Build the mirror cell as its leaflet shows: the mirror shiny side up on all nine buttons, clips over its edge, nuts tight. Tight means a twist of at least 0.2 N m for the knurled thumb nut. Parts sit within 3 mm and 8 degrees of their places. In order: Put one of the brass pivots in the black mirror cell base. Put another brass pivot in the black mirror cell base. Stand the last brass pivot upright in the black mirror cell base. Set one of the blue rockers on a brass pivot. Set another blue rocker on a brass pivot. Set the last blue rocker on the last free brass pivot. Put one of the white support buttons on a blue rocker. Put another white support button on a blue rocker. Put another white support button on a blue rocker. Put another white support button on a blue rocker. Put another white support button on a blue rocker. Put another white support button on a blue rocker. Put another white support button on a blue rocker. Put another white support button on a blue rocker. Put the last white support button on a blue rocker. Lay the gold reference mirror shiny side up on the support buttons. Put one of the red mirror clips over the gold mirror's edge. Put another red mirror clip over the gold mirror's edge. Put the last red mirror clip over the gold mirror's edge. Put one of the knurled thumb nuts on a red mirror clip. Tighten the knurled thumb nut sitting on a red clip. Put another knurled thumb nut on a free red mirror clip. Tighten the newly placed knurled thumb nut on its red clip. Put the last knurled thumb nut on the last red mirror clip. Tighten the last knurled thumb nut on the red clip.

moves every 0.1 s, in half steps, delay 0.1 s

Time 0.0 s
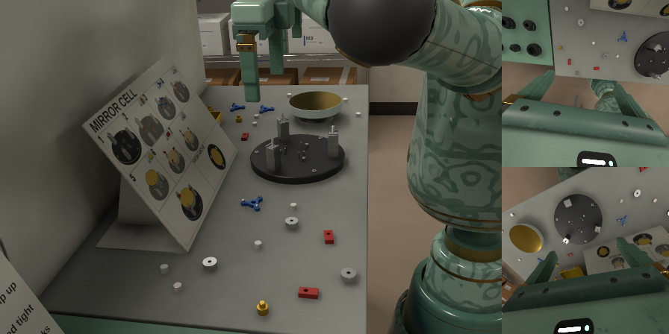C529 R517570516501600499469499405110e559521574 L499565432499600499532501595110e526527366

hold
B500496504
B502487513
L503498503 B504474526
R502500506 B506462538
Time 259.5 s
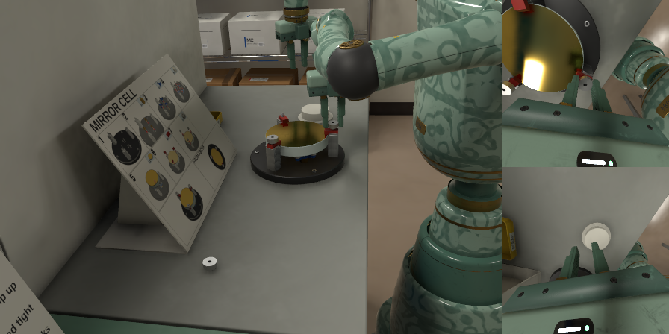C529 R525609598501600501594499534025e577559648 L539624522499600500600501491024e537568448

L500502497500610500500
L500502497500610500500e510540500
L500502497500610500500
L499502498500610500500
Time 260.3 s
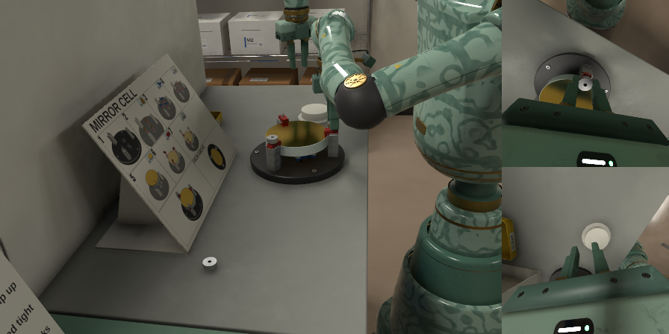C529 R525608598500600501594499534025e577559648 L540624520501600501492501400024e541582449

L499502498502610499500
L499502498502608499500
L499502498500610500500e511522504
L499502498500610500500e504508499
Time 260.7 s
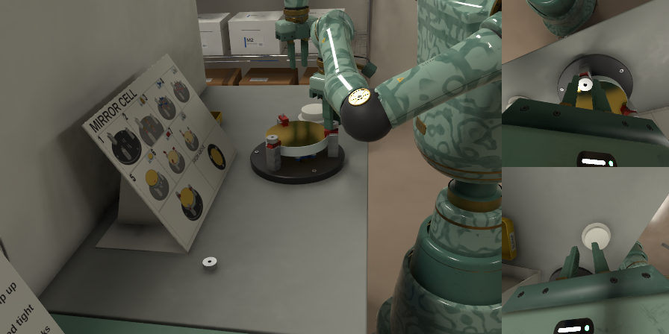C529 R525608598500600501594499534025e577559648 L539624519502600500424501436024e543589451

L499502498500610500500e503506500
L500502500500610500500e503506500
L500498500502610499500
L500494500502602499500
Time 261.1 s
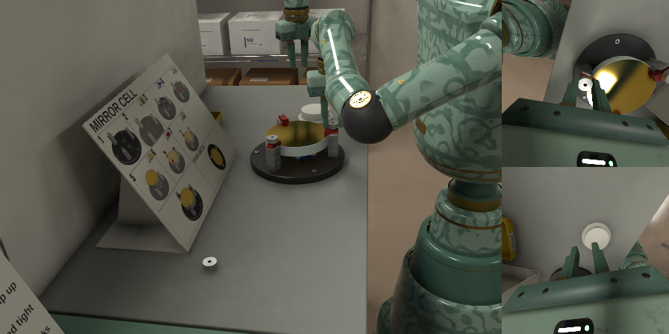C529 R525608598500600501594499534025e577559648 L538624519501600499400501509024e544590451

L500492500500566500500
hold
hold
hold
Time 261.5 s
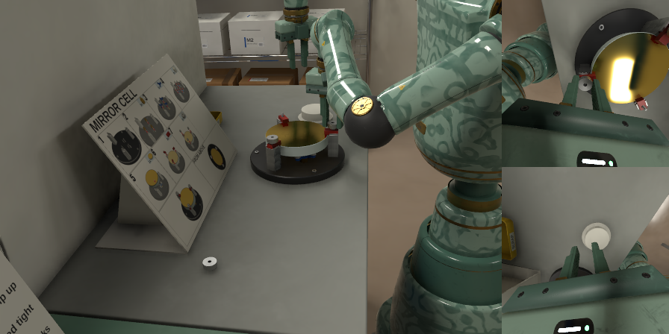C529 R525608598501600501594499534025e577559648 L538624519501600499411502546024e545593452

L502496499500496500515
L503498500500486500510
L503500500500452500500
L502502499500416500500e490480490
L499500498500396500500
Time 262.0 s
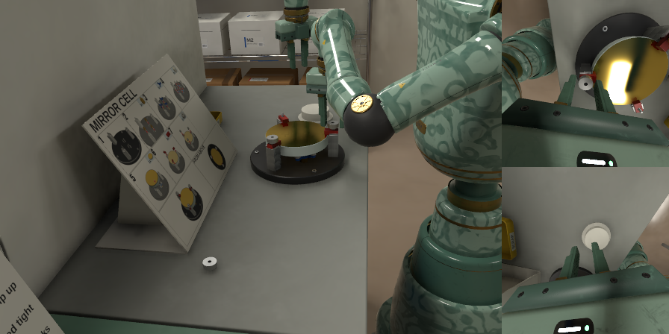C529 R525608598500600501594499534025e577559648 L538624519501600499405502532034e544591452

L499500498500392500500
L500500500500392500500e487470490
L502500499500392500500
L502500499500394500500
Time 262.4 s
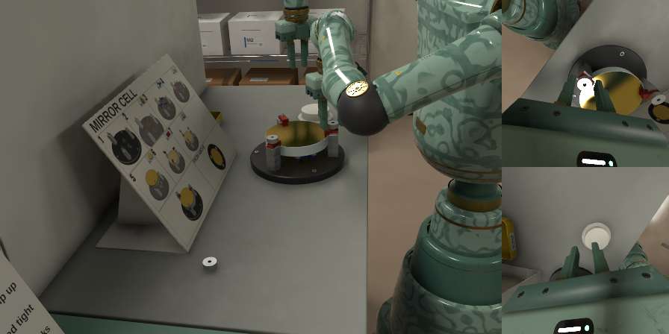C529 R525608598500600501594499534025e577559648 L539624519502600500410501457034e542585450

L500498500500392500500e491466495
L500498500500392500500
L500498500500392500500
L502500499500392500500e492468496
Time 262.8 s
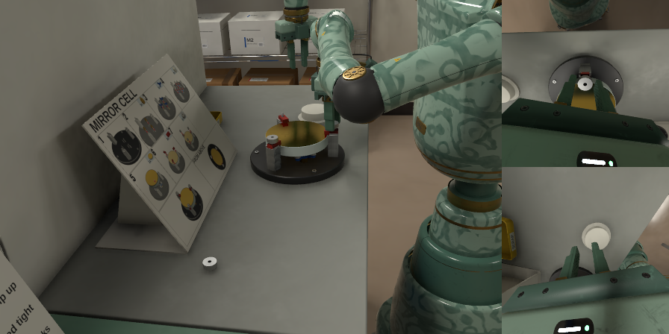C529 R525608598500600501594499534025e577559648 L540624520501600501465501406034e539578449

L502500499500392500500
L502500499500392500500
L500498500500394500500e494468502
L500498500500394500500
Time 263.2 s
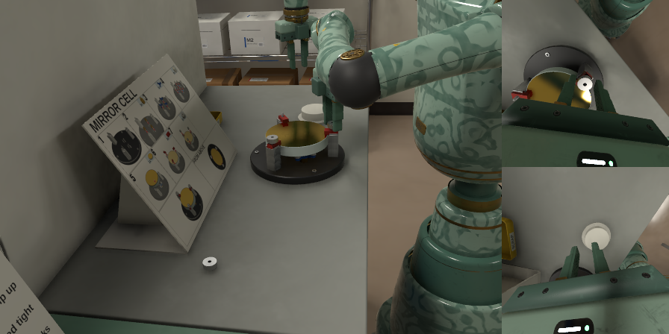C529 R525608598501600501594499534025e577559648 L540624521500600501542501409034e538571448

L500498500500392500500
L502500499499394498500
L502500499499394498500e497470503
L502500499500392500500
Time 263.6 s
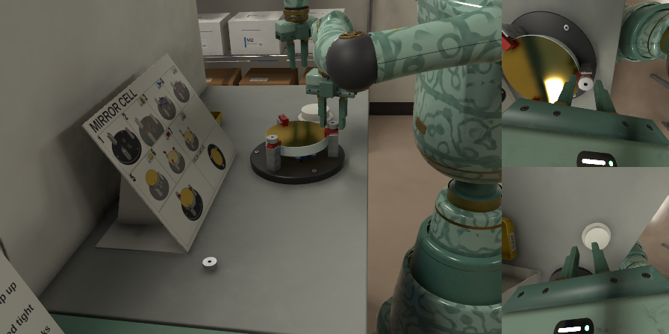C529 R525608598500600501594499534025e577559648 L539624521499600501594501465034e537563448

L500498500500392500500
L500498500500392500500
L500498500500392500500e499470506
L503500500500394500500
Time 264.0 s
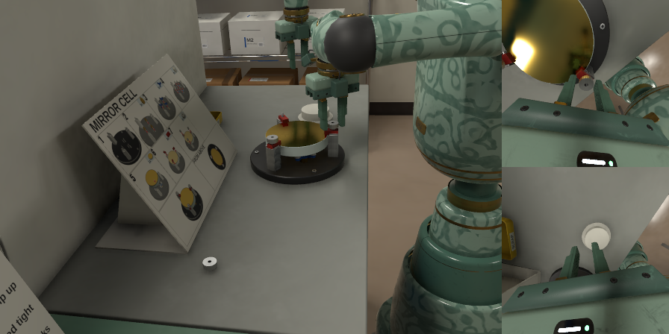C529 R525608598500600501594499534025e577559648 L538624522499600500591501542034e536556449

L503500500500394500500
L502498499500394500500
L500498500500392500500
L500498500500392500500
